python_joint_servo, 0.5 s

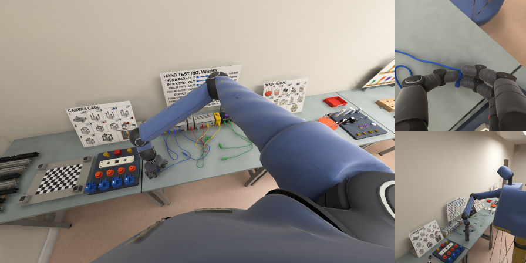R joints 78 2 -114 104 -69 -18 69, 503 164 27, 0 0 -100, -53 85 0, 3, tips 0 -15 158, 15 10 160, -15 11 160. Torso joints 869. Base. Head -12 52. Camera 131 -18 877, 60 -13 -79, -21 -98 0
arm.servo_j([1.356, 0.028, -1.993, 1.814, -1.204, -0.314, 1.212])
arm.gripper.move(0.003)
arm.move_thumb(0.000, -0.015, 0.158)
arm.move_index(0.015, 0.010, 0.160)
arm.move_middle(-0.015, 0.011, 0.160)
torso.move(0.869)
base.move(0.000, 0.000, 0.000)
head.move(-0.208, 0.907)

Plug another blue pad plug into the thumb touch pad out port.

arm.servo_j([1.384, 0.036, -1.959, 1.830, -1.232, -0.284, 1.251])
arm.gripper.move(0.000)
arm.move_thumb(0.000, -0.010, 0.155)
arm.move_index(0.015, 0.005, 0.158)
arm.move_middle(-0.015, 0.006, 0.158)
